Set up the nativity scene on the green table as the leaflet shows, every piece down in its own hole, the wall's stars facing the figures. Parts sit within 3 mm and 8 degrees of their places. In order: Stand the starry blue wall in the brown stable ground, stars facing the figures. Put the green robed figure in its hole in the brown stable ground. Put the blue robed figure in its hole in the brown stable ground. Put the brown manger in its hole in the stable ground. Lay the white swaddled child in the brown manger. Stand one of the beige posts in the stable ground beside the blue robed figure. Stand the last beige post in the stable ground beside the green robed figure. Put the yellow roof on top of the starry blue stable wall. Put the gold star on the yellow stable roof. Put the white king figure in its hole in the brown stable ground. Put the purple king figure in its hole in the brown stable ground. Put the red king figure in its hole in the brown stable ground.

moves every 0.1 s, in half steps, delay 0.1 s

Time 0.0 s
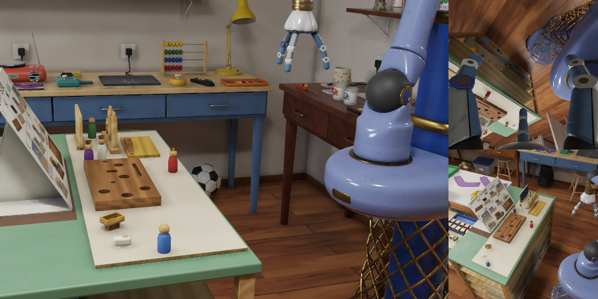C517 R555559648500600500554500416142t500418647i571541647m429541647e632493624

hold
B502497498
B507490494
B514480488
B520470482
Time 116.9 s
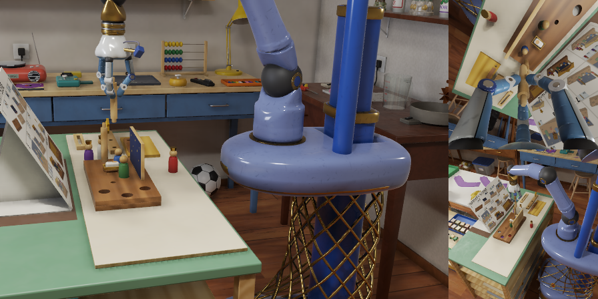C517 R431577606499600500408499460012t500487646i512507646m487507646e510492604

R519492391498508500500
R517502405498508500500
R512510419498508500500
R508526435
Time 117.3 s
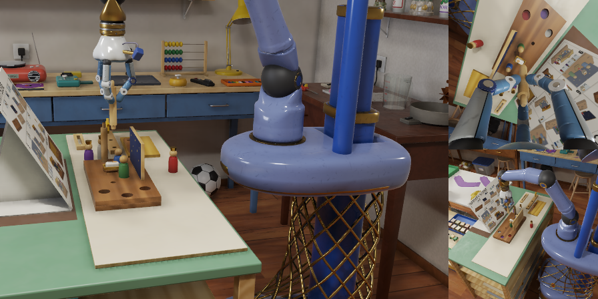C517 R435575584499600500406499467012t500487646i512507646m487507646e513493598

R507542450500504500500e495518465
R507560473e495518469
R505576488e490518475
R502586500e482520480
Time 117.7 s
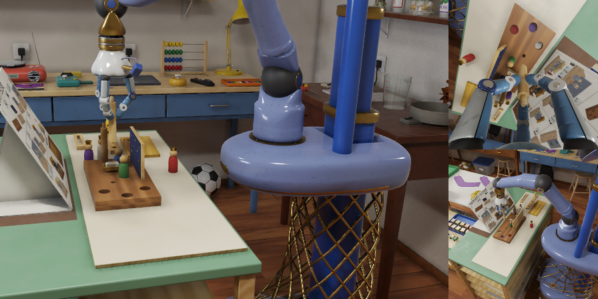C517 R437584573499600500405500470012t500487646i512507646m487507646e512497591

R500588504e478522478
R500568502
R498542502
R498518500
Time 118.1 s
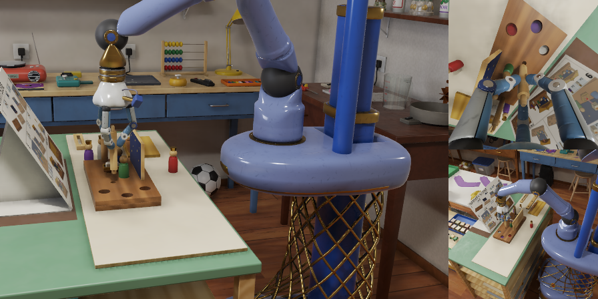C517 R437601573500600500405500470012t500487646i512507646m487507646e508501587

hold
R500498500
hold
hold
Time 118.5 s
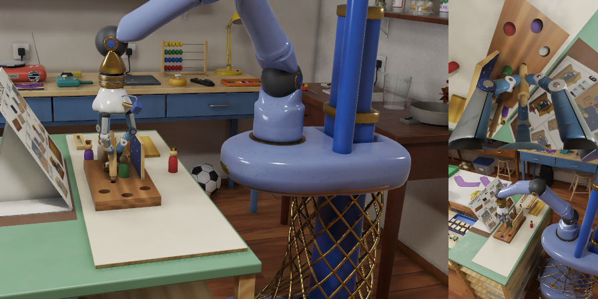C517 R436603573499600500405499470012t500487646i512507646m487507646e507502586

R498502498
R498504496
R498508496
R500510498
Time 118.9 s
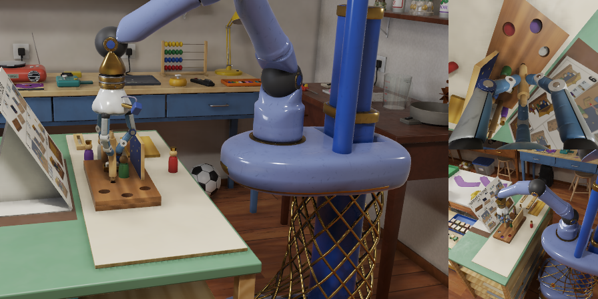C517 R436604572499600500405499470012t500487646i512507646m487507646e507503586

R500512500
R500512502i484492491
R500512500
R500510500
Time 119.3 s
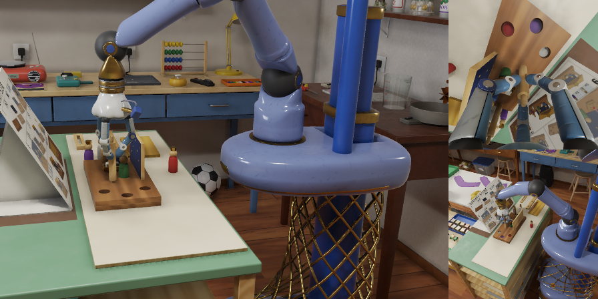C517 R436606572499600500405499470012t500487646i512507646m487507646e506503585

R500510500
R500510500
R500508500
hold
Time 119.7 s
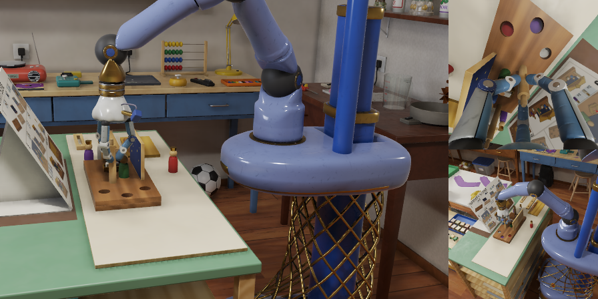C517 R436608572499600500405499470012t500487646i512507646m487507646e506504585

hold
R498504500t500506497i492496496m509495496
R498502498t500500501i499500500m501500500
R500500498t500499500i501500500m499500500
R500500500t500499500i501501500m499501500
Rt500498499i502501499m499501499
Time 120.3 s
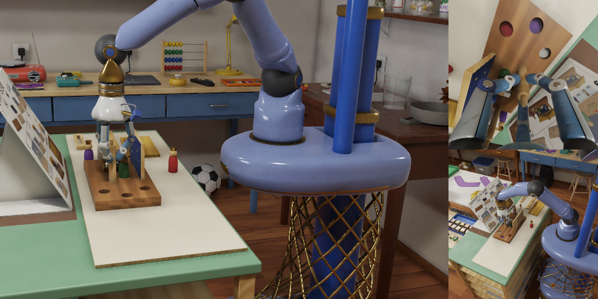C517 R436608572499600500405499470015t500485647i513507647m485508647e506504585

Rt500498499m498501499
Rt500492500i507504500m493504500
Rm494504501
Rm496503501
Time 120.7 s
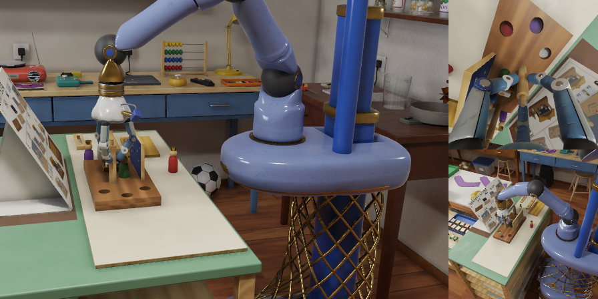C517 R436608572499600500405499470026t500479646i517510646m481510646e505504585

R500496500t500497500i503502500
R502486500t500494500i506504500m495503500
R502472500
R500448500
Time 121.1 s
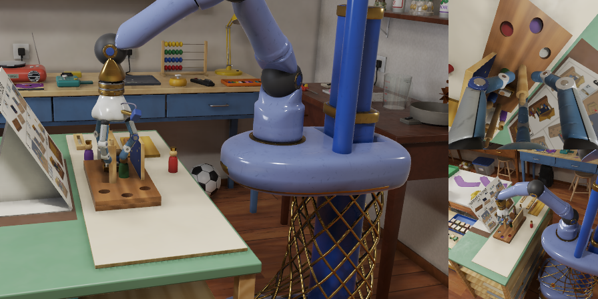C517 R436607572499600500405499470035t500474646i522513646m478513647e506504585

R500426502
R499422508
R498432516
R497450530
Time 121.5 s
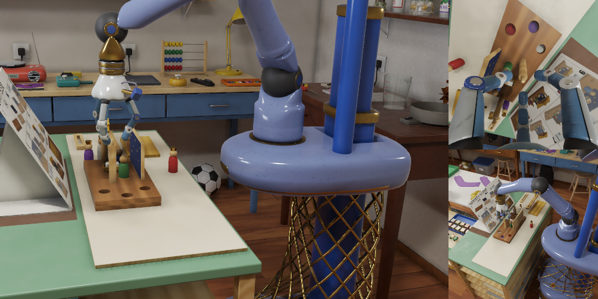C517 R436594573499600500405499470044t500471646i526515646m474515647e510499589

R495466546
R495484566e504488522
R496500580
R495516592
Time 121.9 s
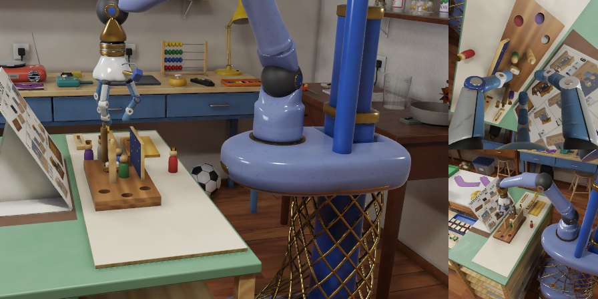C517 R435586582499600499405499470044t500471646i526515646m474515647e511495595

R492526602502502500500
R491532610
R491532612
R490534618500502500500
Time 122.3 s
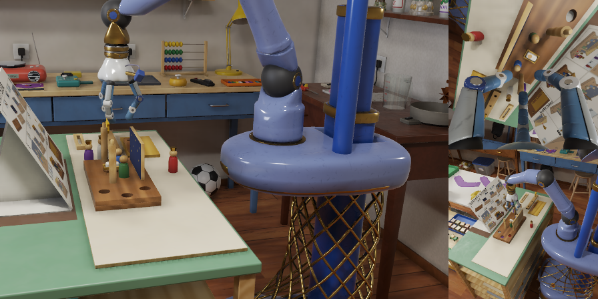C517 R434591602499600500404499471044t500471646i526515646m474515647e509494601

R492534618e463508525
R495534616
R493532612
R493534616
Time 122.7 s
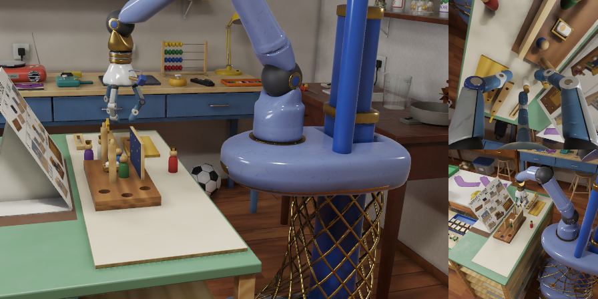C517 R433598627499600499404499471044t500471646i526515646m474515647e501495607

R493534616502502500500
R493538610
R492542598
R495546574
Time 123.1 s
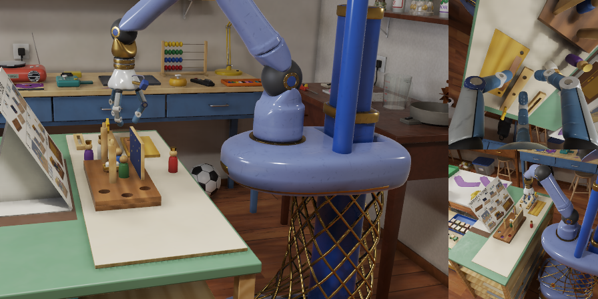C517 R431605650500600500404499472044t500471646i526515646m474515647e491500616

R497548552e462532522
R497542528
R499534510
R500520502
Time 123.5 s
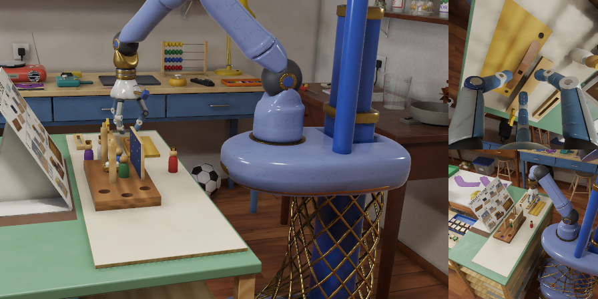C517 R430615662500600500404500472044t500471646i526515646m474515647e484506621

hold
hold
hold
hold
R500508498
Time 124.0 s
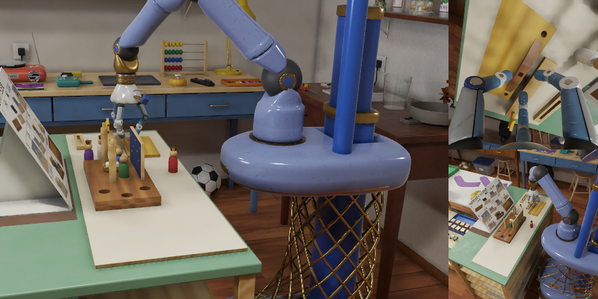C517 R430618662499600500404499472044t500471646i526515646m474515647e482507622

R502516498498502498500
R502526498
R500530500
R500528500
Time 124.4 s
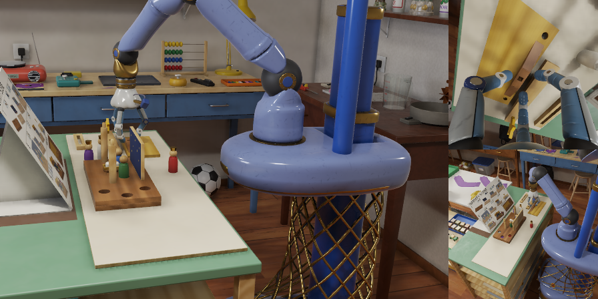C517 R431622662500600499404500473044t500471646i526515646m474515647e481508622

R500520500
R502512500
hold
hold
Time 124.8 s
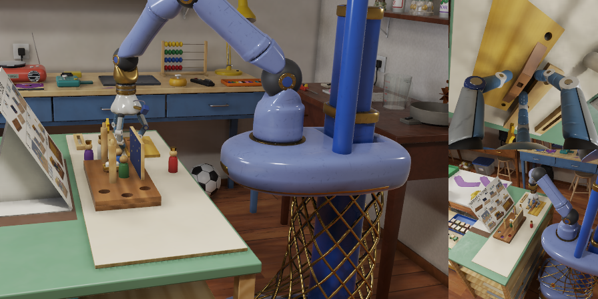C517 R431626662500600499404500473044t500471646i526515646m474515647e479510623

R500498500
Rt500502500i498499500m502499500
Rt500508500i493496500m507496500
Rt500511500i490494500m510494500
Rt500511500i490494500m510494500
Rt500511500i490494500m511494500
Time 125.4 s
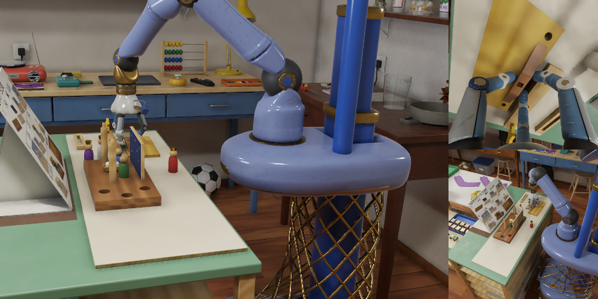C517 R431625662500600499404500473031t500478646i520512647m480512647e479510623

Rt500503498i497498498m504497498
Rt500510494i490492493m511492492
Rt500518489i483487486m517486486
Rt500520489i483487487m517486487
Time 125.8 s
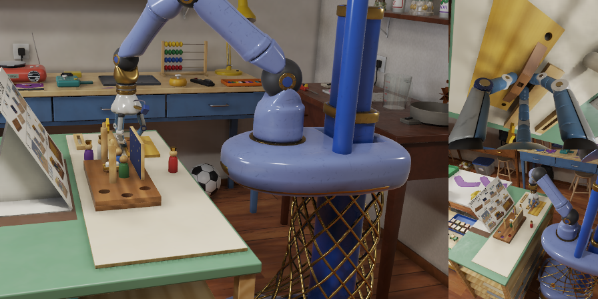C517 R431625662500600499404500473017t500480646i512509645m489509645e479510623

Rt500520489i489487491m510487491
Rt500518491i494487495m506486494
Ri495486495
Rt500519490m505485494
hold
Ri496485494m504485494
R500496500
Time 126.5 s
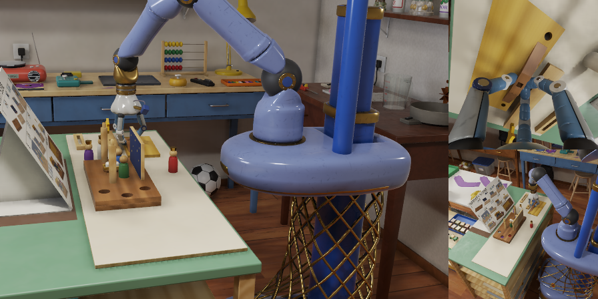C517 R431625662500600499404500473012t500480646i507508642m493508643e479510623

R500486500t500520489i498485495m503485494
R500472500
R500448500t500521489i499486495m502485495
R500426500t500520490i489490491m512490491
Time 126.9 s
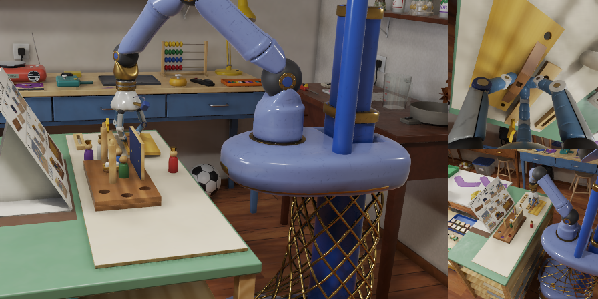C517 R431622662500600499404500473012t500479646i507507642m493507642e480509622

R500412496e538466486
R499410490
R498420478
R500434464
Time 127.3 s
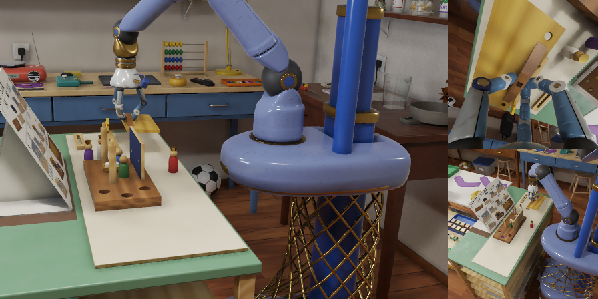C517 R431604661500600499404499473011t500479646i506508642m494508642e488502620

R498448441500498498500
R498456419500498496500
R498462399502498496500
R497462385
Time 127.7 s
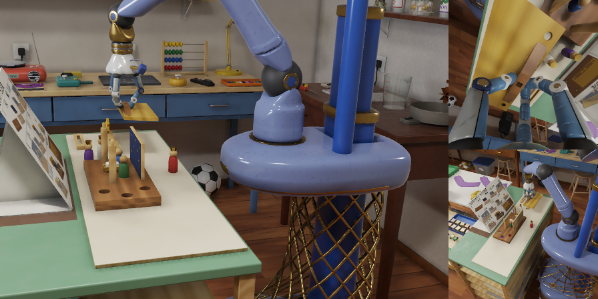C517 R430593647501600500404501472011t500479646i506508642m494508642e495497616

R498462377500498496500e530494457
R500464379e524498458
R498468381500498496500
R498470381500498496500
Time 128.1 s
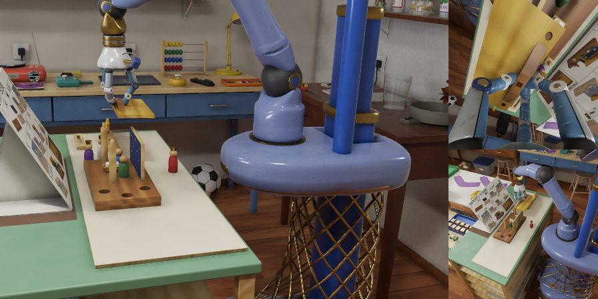C517 R430585622503600501404503471011t500480646i506508642m494508642e502495607

R497478387m510488491
R497486393498498496500
R499496413i491489492m511489491
R501508434
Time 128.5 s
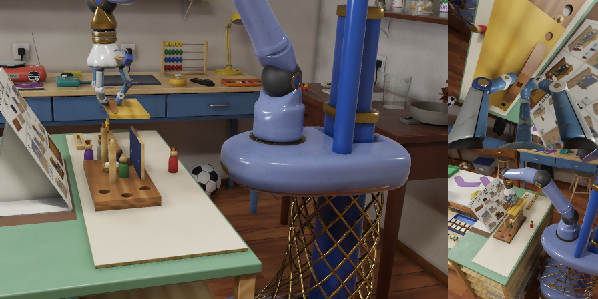C517 R429581599505600502405505470011t500480646i506508642m494508642e504497600

R500524458500500498500
R498536476
R499538490
R500530498
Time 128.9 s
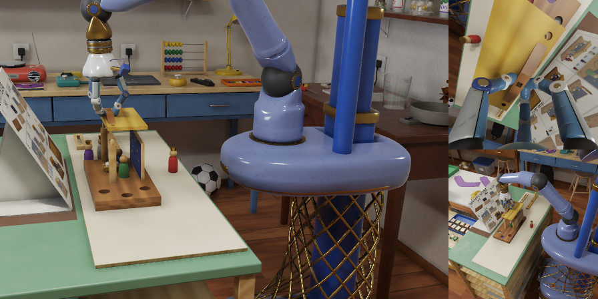C517 R429587591506600502405506470011t500480646i506508642m494508642e503500595

hold
R500504500
hold
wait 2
R500502502e499504492
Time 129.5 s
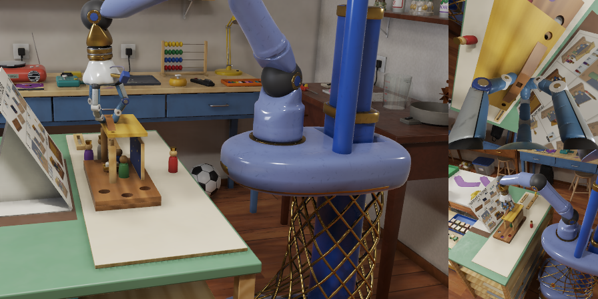C517 R429590591506600502405506470011t500480646i506508642m494508642e502500595

R498504502
R498508500500502498500i491488492
R500510500
R502510498
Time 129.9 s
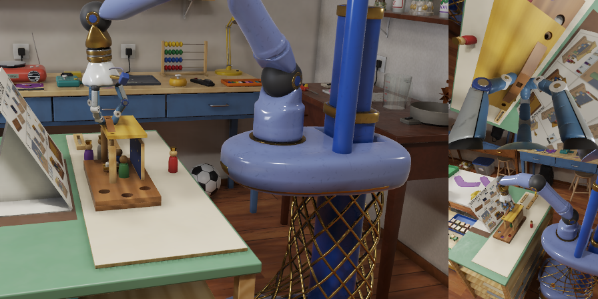C517 R429591591507600502405507471011t500479646i506508642m494508642e501501593

R502510498
R500510500
R498510502
R498510500
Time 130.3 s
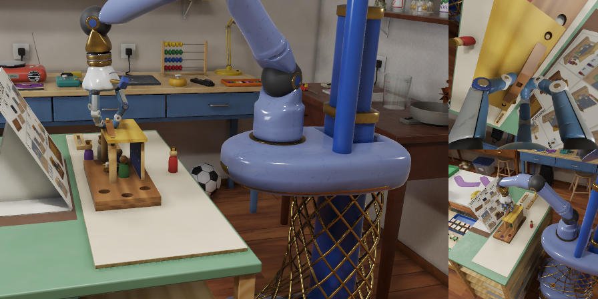C517 R429594591507600502405507471011t500479646i506508642m494508642e500502593

R500510500
R500510502
R498510502
Ri492487492m511490491
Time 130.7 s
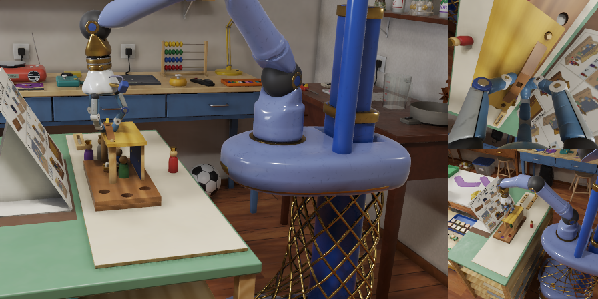C517 R428596591507600502405507471011t500479646i506508642m494508642e500503592

R500506500
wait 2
Rt500515493i493492495m508492494
R500502500t500505498i498497498m503497498
Rt500499500i501500500m499500500
R500500500t500499500i501500500m499501500
Rt500499500i502501500m498501500
Rt500498500i502501500m498501500
Rt500495499i508504501m492503501
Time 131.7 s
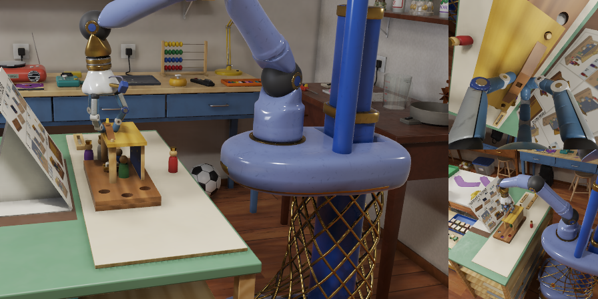C517 R428596591507600502405507471016t500477647i508509642m492509642e499503592

Rt500492500i514505503m486505503
Rt500495500i513504504m487504504
Rt500499500i509502503m491503503
Rt500501500i506502502m493502502
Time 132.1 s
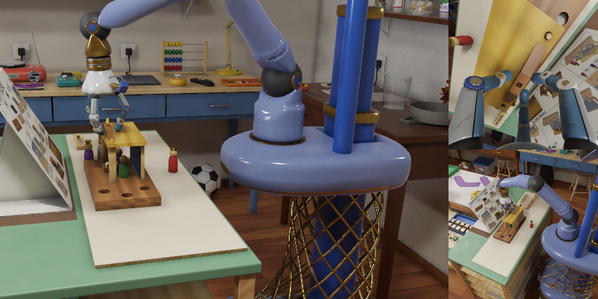C517 R428596591507600502405507471036t500470646i520513645m481513645e499503592

R500500500i506502502m493502502
R500492500m493502502
R500480502i505502502m494502502
R499468508i501500500m498501501
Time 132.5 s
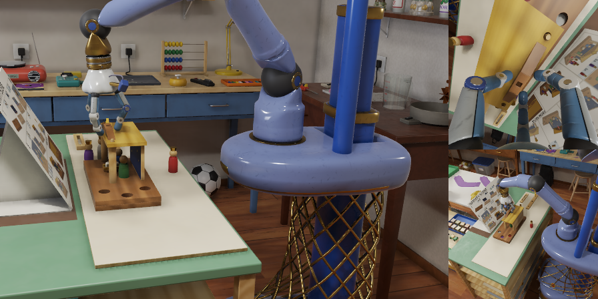C517 R428594591507600502405507471044t500471646i526515647m473515647e500502593

R498464520i499500500m501500500
R494470542500500502500m502499499
R487478567
R483488591
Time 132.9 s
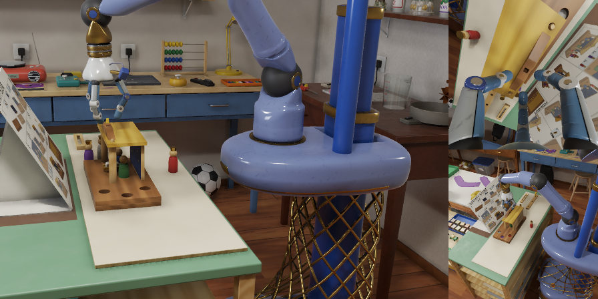C517 R427588597506600501405506471043t500471646i526515647m474515647e501500596

R479498608500500502500m501500500
R478508616e473504533
R478512616e469510533
R478516618500500502500e464512537
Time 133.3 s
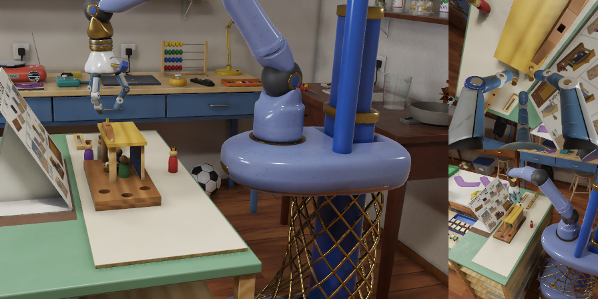C517 R423589620505600501405505471042t500471646i525515647m475515646e497499603

R478516618500500504500
R478518620
R476520618
R474520618500500504500
